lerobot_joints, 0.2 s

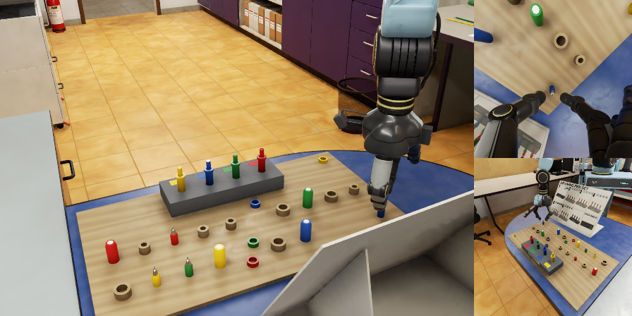R joints 37 40 -14 127 28 13 15, 389 -396 67, 0 -6 -100, 0 -100 6, 26, tips 0 -26 176, 30 125 157, 0 24 178, -30 123 159. Torso joints 530. Camera 254 378 566, 44 -75 -49, -87 -49 -3
{"j1.pos": 37.2, "j2.pos": 39.6, "j3.pos": -13.5, "j4.pos": 126.8, "j5.pos": 27.6, "j6.pos": 13.4, "j7.pos": 15.4, "grip.pos": 17, "thumb_x.pos": 0.0, "thumb_y.pos": -25.9, "thumb_z.pos": 176.3, "index_x.pos": 30.3, "index_y.pos": 124.7, "index_z.pos": 156.8, "middle_x.pos": 0.0, "middle_y.pos": 23.5, "middle_z.pos": 178.2, "ring_x.pos": -30.3, "ring_y.pos": 122.8, "ring_z.pos": 158.7, "t1.pos": 530.0}

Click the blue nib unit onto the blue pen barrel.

{"j1.pos": 38.4, "j2.pos": 40.9, "j3.pos": -12.3, "j4.pos": 126.5, "j5.pos": 27.9, "j6.pos": 12.2, "j7.pos": 14.8, "grip.pos": 16, "thumb_x.pos": 0.0, "thumb_y.pos": -25.2, "thumb_z.pos": 176.3, "index_x.pos": 30.3, "index_y.pos": 124.6, "index_z.pos": 156.9, "middle_x.pos": 0.0, "middle_y.pos": 23.3, "middle_z.pos": 178.1, "ring_x.pos": -30.3, "ring_y.pos": 125.0, "ring_z.pos": 156.7, "t1.pos": 530.0}
